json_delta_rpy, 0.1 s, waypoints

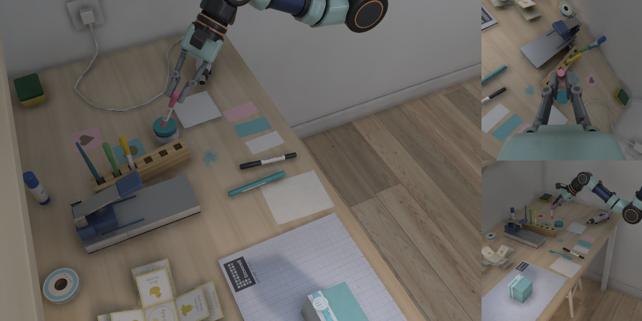R 478 -200 226, 70 -4 -72, 37 -84 41, 13. Base. Camera 879 314 816, -47 -40 -79, -65 76 0

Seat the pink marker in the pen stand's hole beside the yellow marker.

{"arm": {"position": {"x": 24.1, "y": -22.9, "z": 3.2}, "rotation": {"roll": 15.0, "pitch": 0.6, "yaw": -12.0}, "grip": 0.00}, "base": {"forward": 0.1, "left": 0.5, "turn_left": 0.0}}
